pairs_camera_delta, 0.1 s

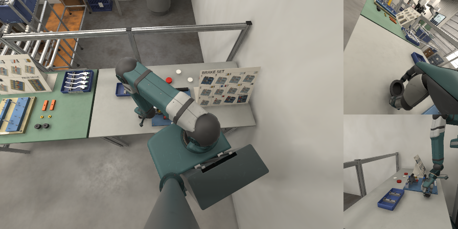R -234 9 1044, 0 37 93, -78 -58 24, 24, tips 15 18 124, 15 71 125, 7 44 68. Base. Head -25 68. Camera 1002, 0 -37 -93

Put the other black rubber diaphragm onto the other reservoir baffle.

position x=+9 y=-15 z=-34 rotation rx=-2.3 ry=+3.0 rz=-0.1 grip=-15 thumb thumb_x=+1 thumb_y=+5 thumb_z=-1 index index_x=+0 index_y=-4 index_z=+0 middle middle_x=+0 middle_y=+0 middle_z=+0 | base forward=+0 left=+0 turn_left=+0.0
